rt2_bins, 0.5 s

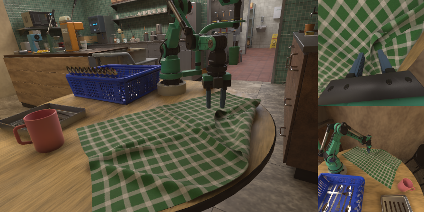R 379 31 62, 0 0 -100, 31 95 0, 30. Camera 868 -243 278, -91 18 -36, 22 97 -8

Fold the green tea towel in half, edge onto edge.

0 127 155 120 128 128 172 154
